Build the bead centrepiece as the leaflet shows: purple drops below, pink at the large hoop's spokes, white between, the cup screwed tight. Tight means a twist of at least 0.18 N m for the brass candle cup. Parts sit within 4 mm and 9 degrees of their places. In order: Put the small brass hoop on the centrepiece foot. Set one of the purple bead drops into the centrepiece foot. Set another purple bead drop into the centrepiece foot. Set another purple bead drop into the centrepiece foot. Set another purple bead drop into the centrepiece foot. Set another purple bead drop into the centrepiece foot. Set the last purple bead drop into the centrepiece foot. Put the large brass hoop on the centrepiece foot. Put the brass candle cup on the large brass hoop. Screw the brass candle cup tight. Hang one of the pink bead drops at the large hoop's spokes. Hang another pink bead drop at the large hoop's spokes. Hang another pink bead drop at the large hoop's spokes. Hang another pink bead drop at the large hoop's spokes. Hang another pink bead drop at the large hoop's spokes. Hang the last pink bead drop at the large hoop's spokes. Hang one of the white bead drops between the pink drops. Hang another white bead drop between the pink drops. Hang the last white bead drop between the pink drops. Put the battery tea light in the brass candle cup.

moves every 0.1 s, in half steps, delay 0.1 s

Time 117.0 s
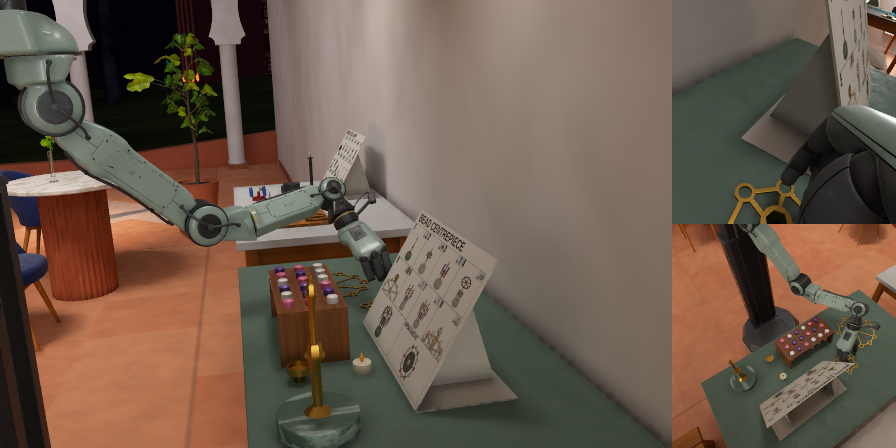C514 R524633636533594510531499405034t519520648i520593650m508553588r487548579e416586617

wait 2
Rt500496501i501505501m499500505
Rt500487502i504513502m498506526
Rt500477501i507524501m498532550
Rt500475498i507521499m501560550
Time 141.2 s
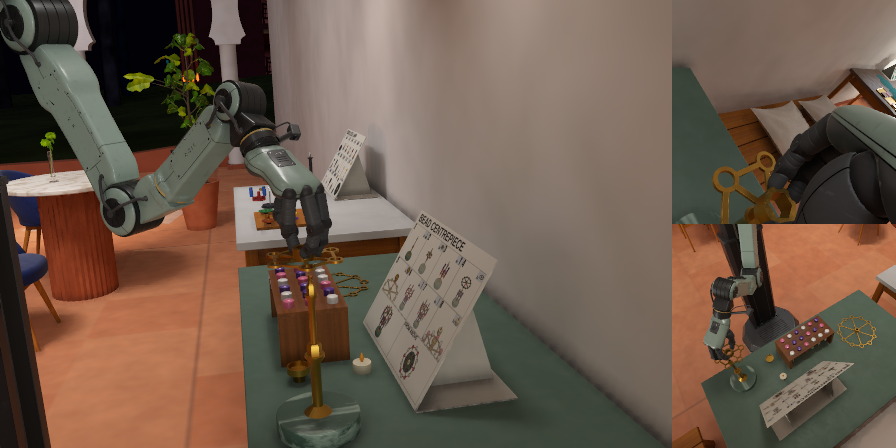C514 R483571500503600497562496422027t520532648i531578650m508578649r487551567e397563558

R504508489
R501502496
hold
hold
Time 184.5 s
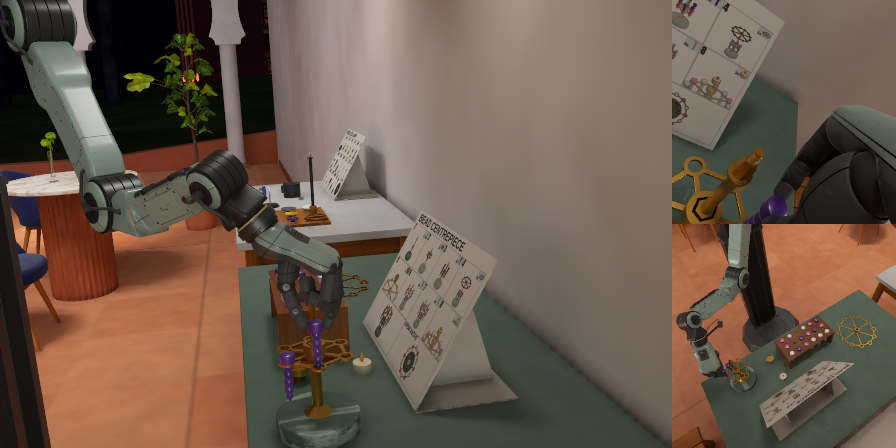C514 R487597484503600500600497493007t520537649i521574650m508553578r486551569e395558541

R500534498
R500534500
R502532500
R502530500
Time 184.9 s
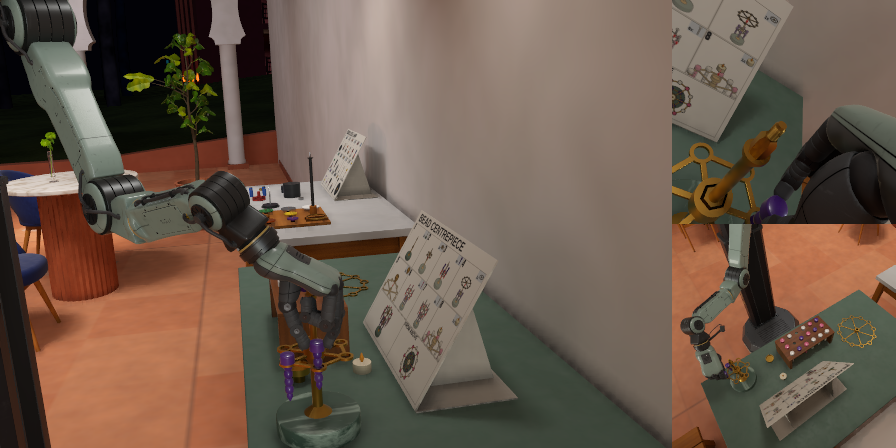C514 R487605484503600500600497493007t520537649i521574650m508553578r486551569e394558541

R502524500
R502516500
R500508500
Rt500507498
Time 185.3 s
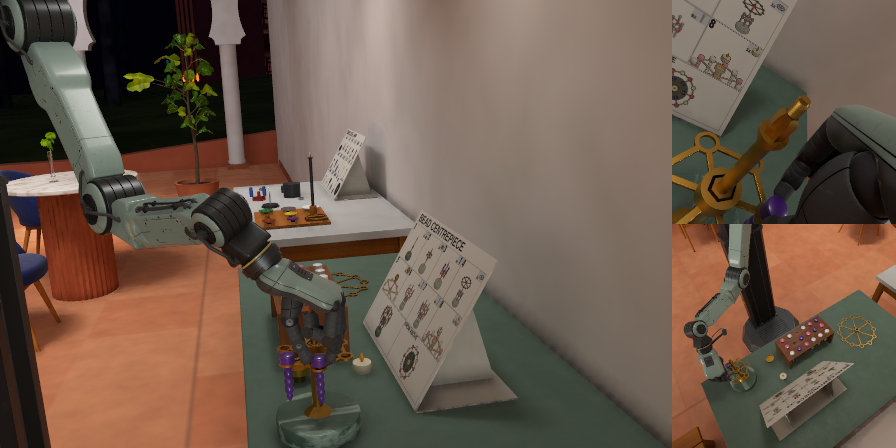C514 R487611484503600500600497493007t520537649i521574650m508553578r486551569e394558541

hold
R500500500
hold
Rt500505499i501495499
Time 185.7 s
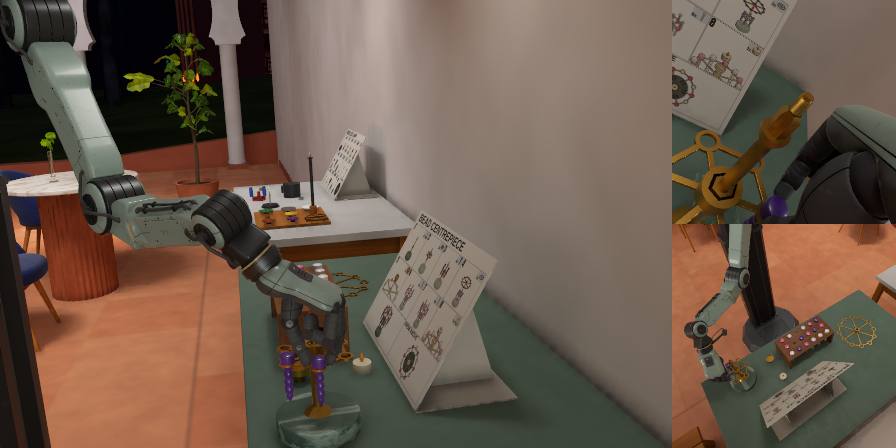C514 R487611483503600500600497493007t520537649i521574650m508553578r486551569e394558541

Rt500502500i500498500
Rt500499500i500501500
hold
Rt500499500
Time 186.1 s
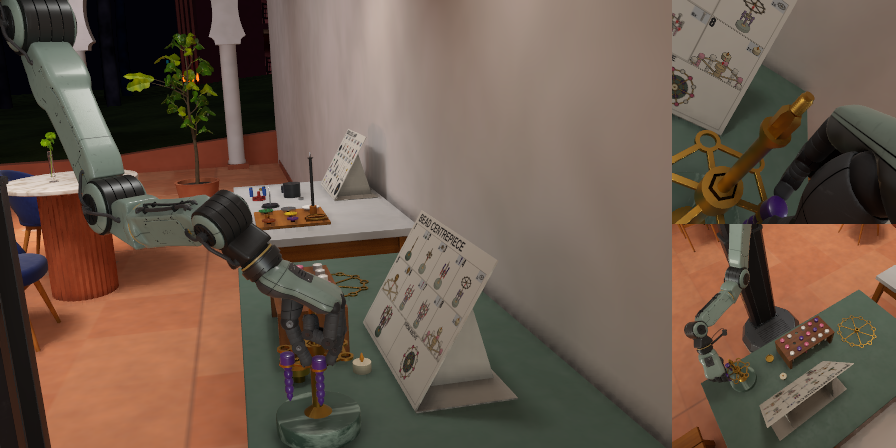C514 R487611483503600500600497493009t519535649i521575651m508553578r486551569e394558541

Rt500499500i499501500
Rt500497500i499503500
Rt500494500i499507500m500500502r500499503
Rt500494500i499508500m500501505r500499506
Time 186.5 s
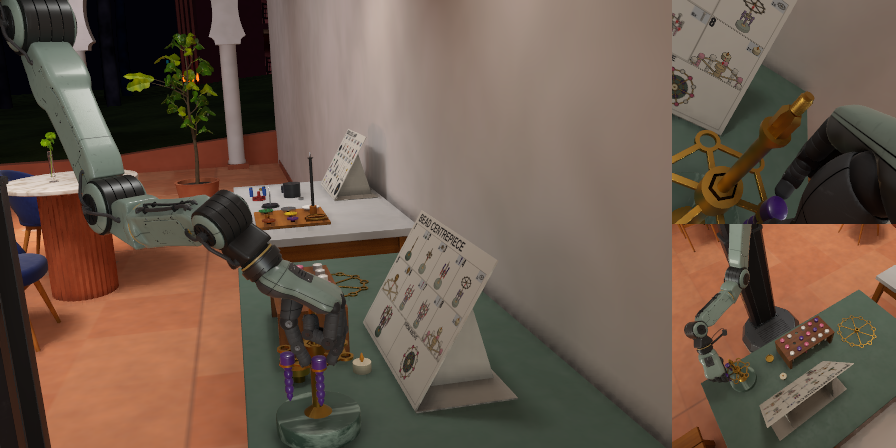C514 R487611483503600500600497493013t519533649i520577651m508553578r486551570e394558541

Rm500501505r500498507
Rm499501505r500499506
Rm500498506r500499504
Rm500498505
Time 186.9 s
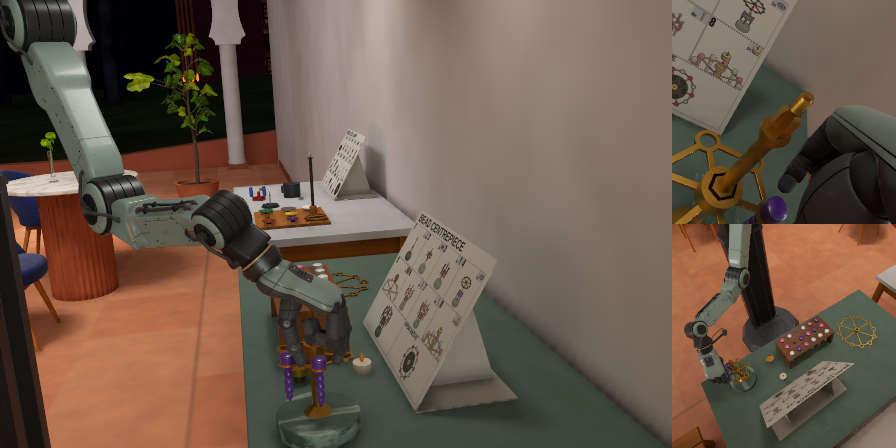C514 R487611483503600500600497493022t519528649i520585651m508554584r487549578e394558541

Rm500499504r500500501
Rr500500501
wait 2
R498490502
R498478502
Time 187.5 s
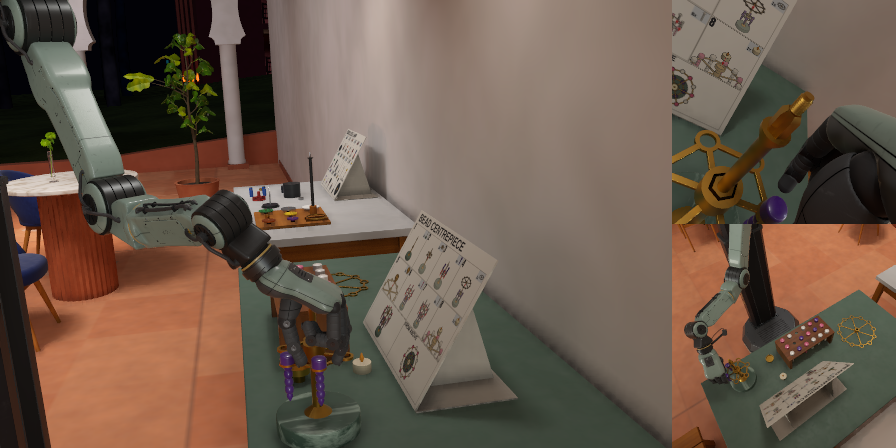C514 R487611483503600500600497493021t519528649i520585651m508552589r487548580e394558541

R500460500
R502442498
R502424500
R500416502
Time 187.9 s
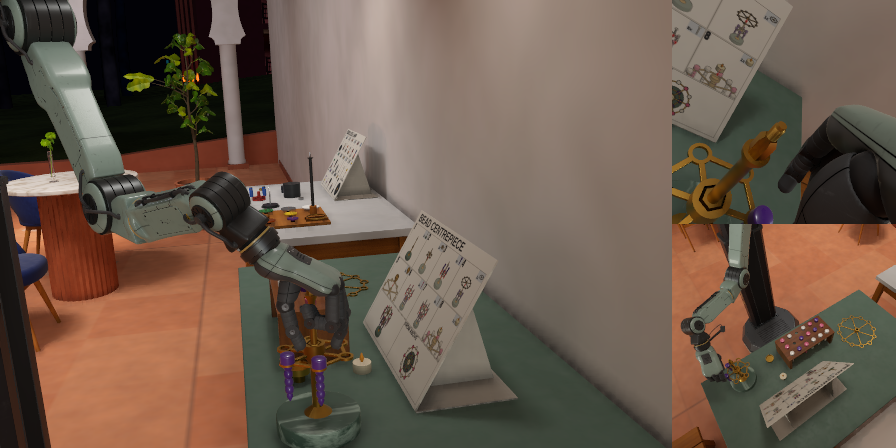C514 R487602483503600500600497493021t519528649i520585651m508552589r487548580e394558541

R499414504
R500416510
R500430528502504502500
R502446550502510502500
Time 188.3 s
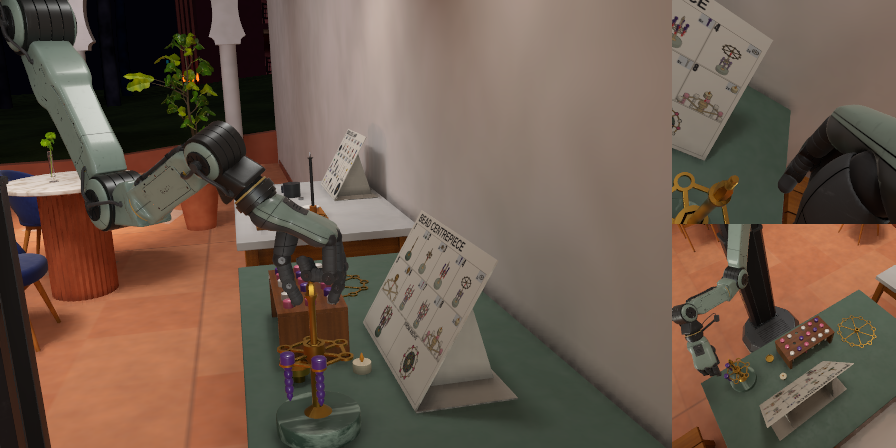C514 R487583485504600500600496493021t519528649i520585651m508552589r487548580e397556539

R503470570500512502500
R503490583500514500500
R504498588500514500500
R504498588500514502500
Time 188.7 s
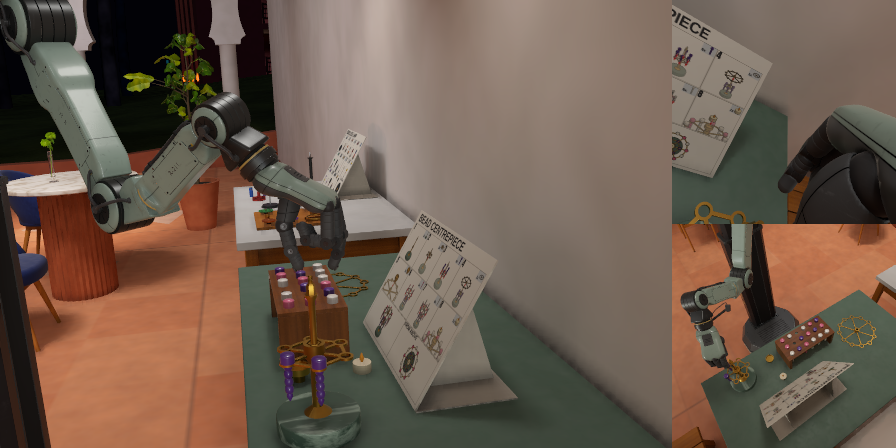C514 R487576499503600500599497484021t519528649i520585651m508552589r487548580e396560547

R503500587502514502500
R503504587502512500500
R502504587500514500500
R497506585500516502500
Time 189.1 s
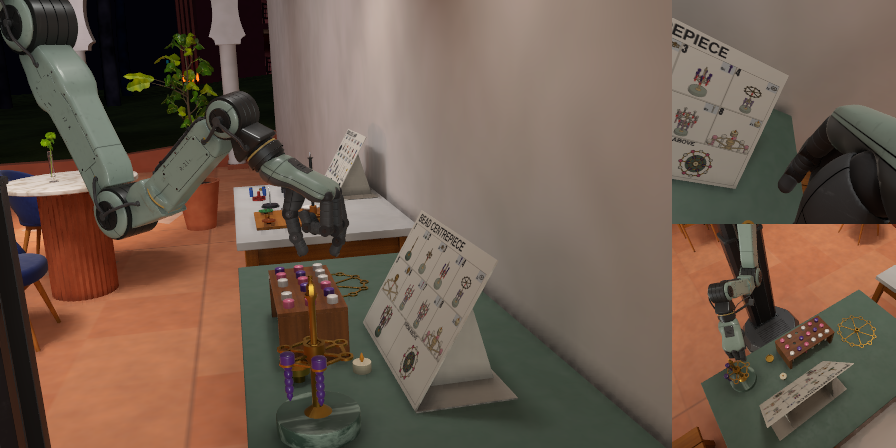C514 R488576518503600500596497473021t519528649i520585651m508552589r487548580e393565559

R499514585500514502500
R501522585500514500500
R503528585500516500500
R503532581502516500500
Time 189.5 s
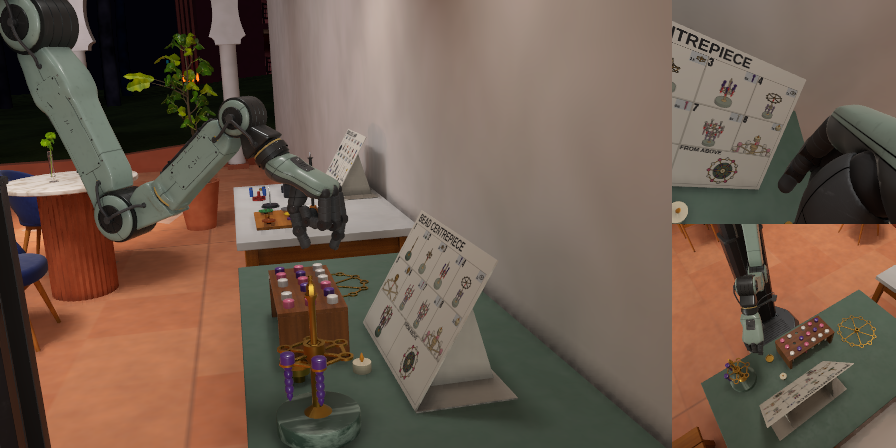C514 R488579537503600499592497462021t519528649i520585651m508552589r487548580e389569570

R504536578502516500500
R504542576500514500500
R506544574500512500500
R506548574500510500500
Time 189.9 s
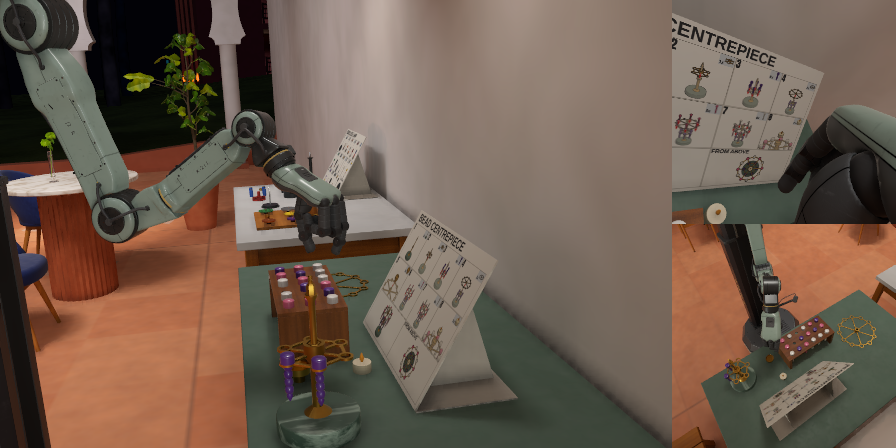C514 R489587555503600499587497450021t519528649i520585651m508552589r487548580e384572578

R505550570500508500500
R501554569500508500500
R500558565
R501562557502502500500
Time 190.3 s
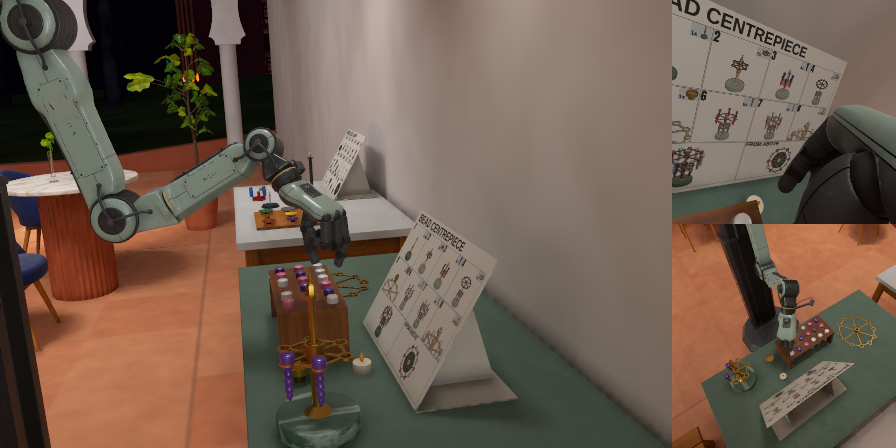C514 R490598571503600498583497444021t519528649i520585651m508552589r487548580e380573583

R500564538502502500500
R501560518
R501544504
R498526500
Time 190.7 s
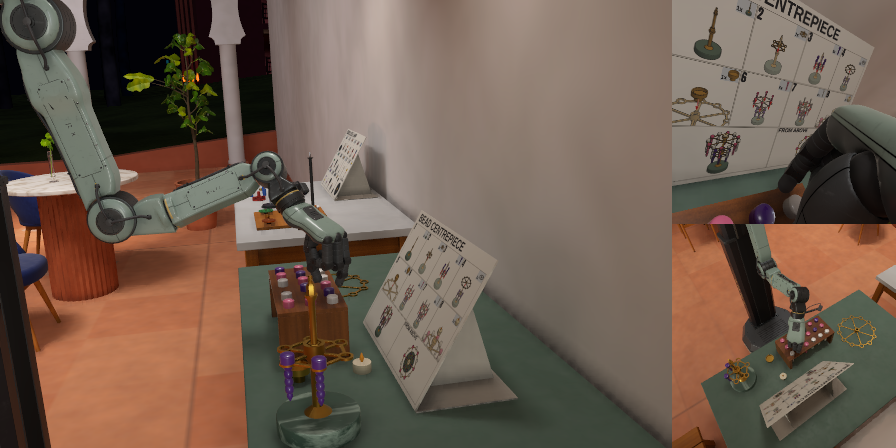C514 R490612580502600498582497443021t519528649i520585651m508552589r487548580e377573585

R498512500
R500504500
hold
hold
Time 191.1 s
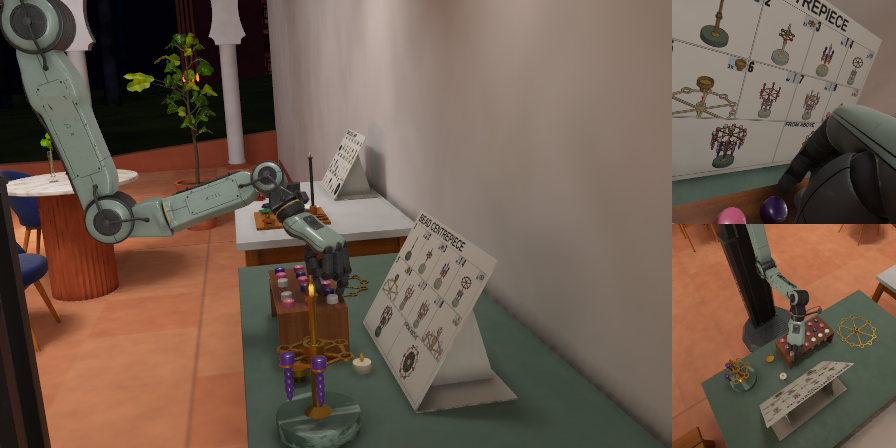C514 R490616580503600499582497443021t519528649i520585651m508552589r487548580e376574585

hold
R500502500t500502500i500498500
R500506500
R500506500
hold
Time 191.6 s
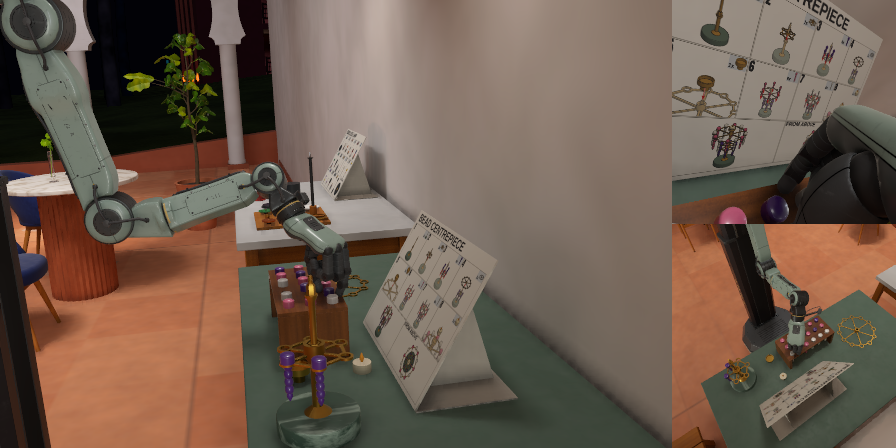C514 R490616580503600499582497443019t519529649i520583651m508552589r487548580e376574585

Rt501504500i501494500
Rt501507500i501492500
Rt501510500i501492500
Rt500506500i500494500
Rt500506499i500496499
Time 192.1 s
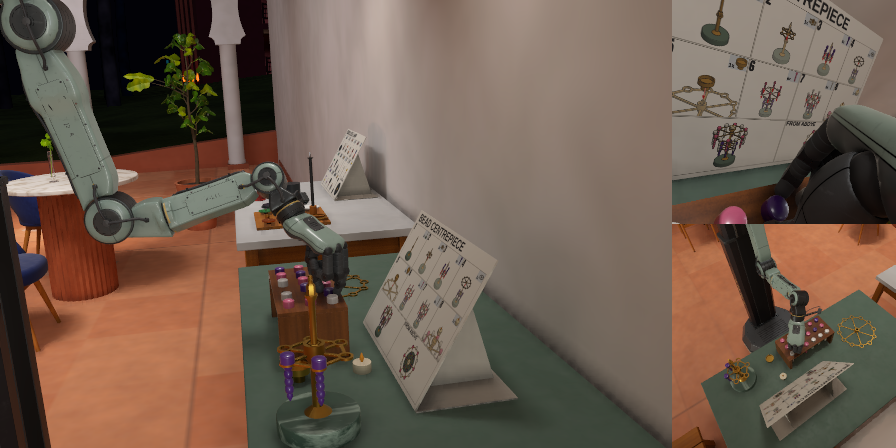C514 R490616580503600499582497443011t520534649i521576651m508552589r487548580e376574585

Rt500504499i501495499
Rt500507498i501492498m500500497r500500497
Rm500500496r500500496
Rt501509498i501492498m500500496
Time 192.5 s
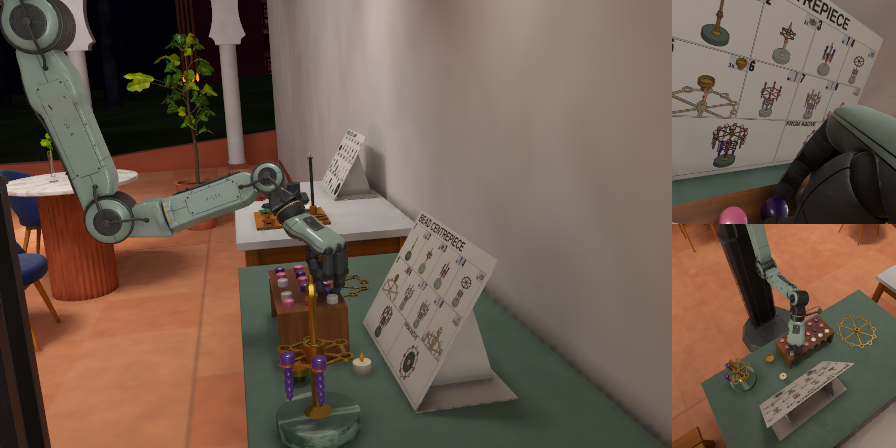C514 R490616580503600499582497443008t519535649i521573651m508553588r487548579e376574585

Rm500500496r500500496
Rm500500496
Rm500500496r500500497
Rm500500496r500501497
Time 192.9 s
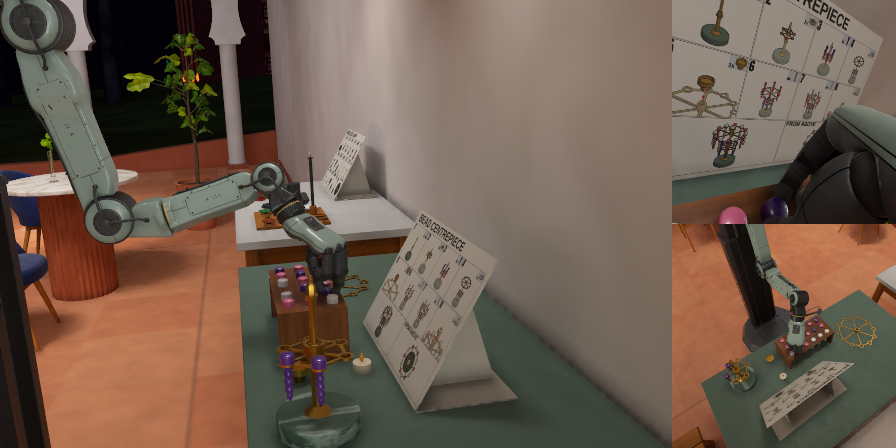C514 R490616580503600499582497443008t520535649i521572651m508553583r487548574e376574585

hold
hold
R500496498m500501498r500501498
R500484498
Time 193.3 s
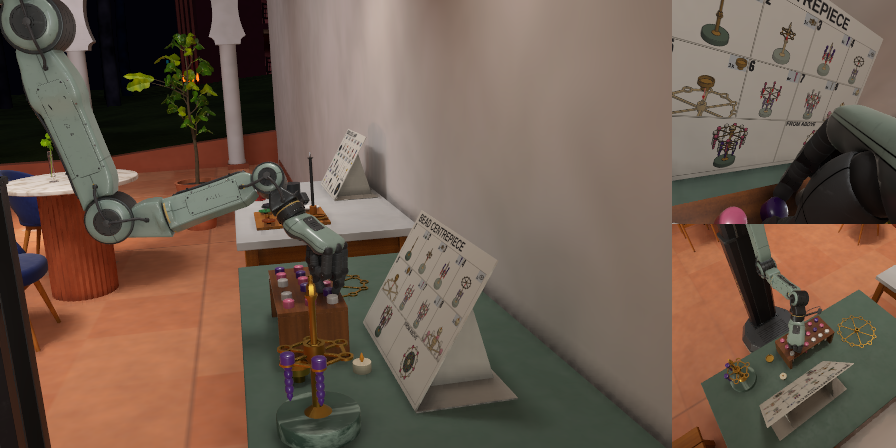C514 R490616580503600499582497443008t520535649i521572651m508553579r487549571e376574585

R500462500
R500442502
R498428502
R500420498
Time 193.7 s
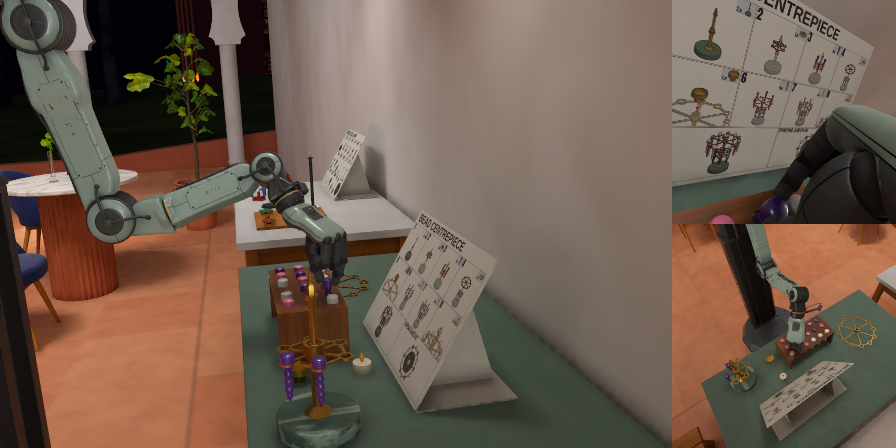C514 R490609580503600499582497443008t520536649i521573651m508554578r486550569e377573585

R498420486500504502500
R493424471500508502500
R491434453500514500500
R486446439500518500500
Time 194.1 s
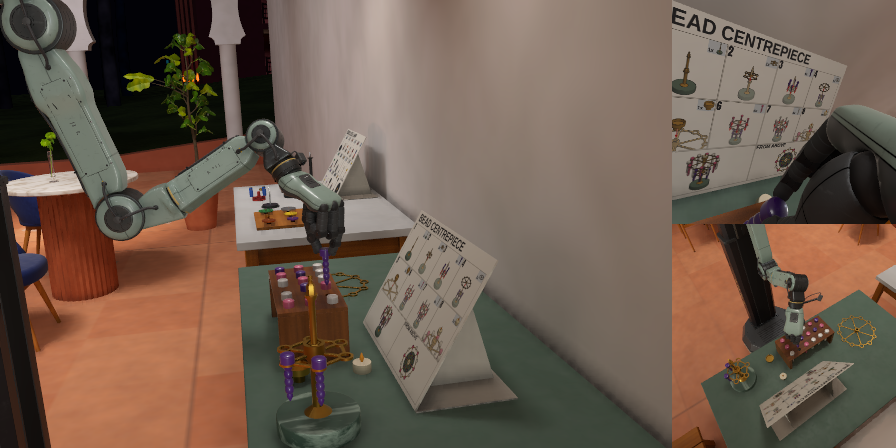C514 R489591577503600499580497440008t520536649i521573651m508554578r486550569e383572585

R485454429498522502500
R484462424498524502500
R486470421500526502500
R485476419500526500500
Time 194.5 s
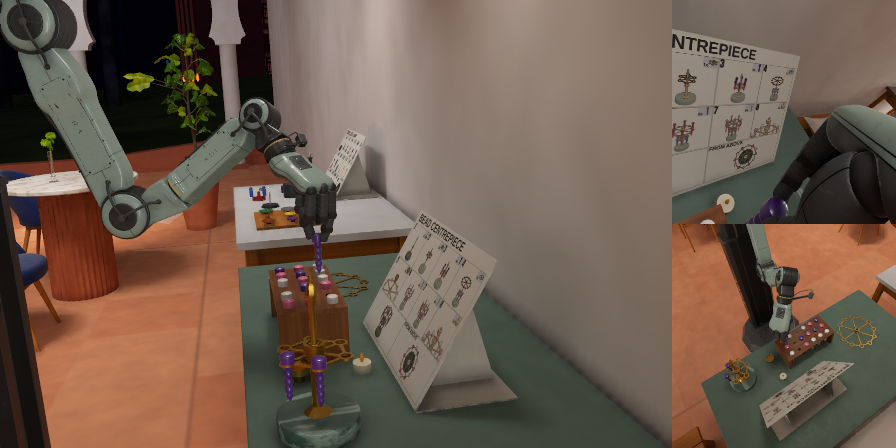C514 R486581562503600498570497428008t520536649i521573651m508554578r486550569e387571582

R483484418498528500500
R481490418498528500500
R479494420498530502500
R480498424498530502500
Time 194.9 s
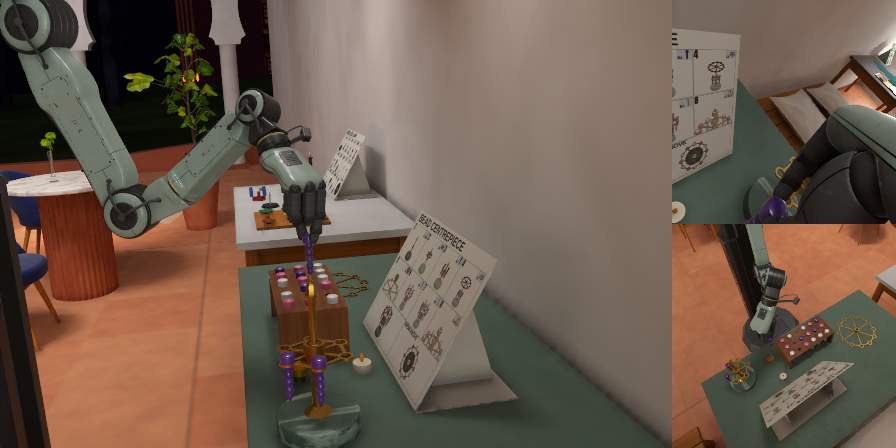C514 R482577543503600498553497415008t520536649i521573651m508554578r486550569e390569577

R482500426498530500500
R485500428498530500500
R485500428498530500500
R483502430500530500500
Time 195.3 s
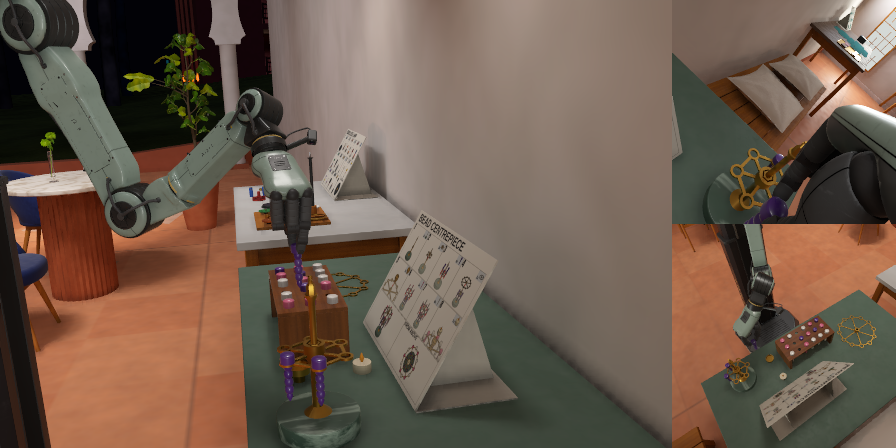C514 R478577526501600498532497405008t520536649i521573651m508554578r486550569e393568572

R480502426500530500500
R480508426498526500500
R484524434498518500500
R486538448498510500500
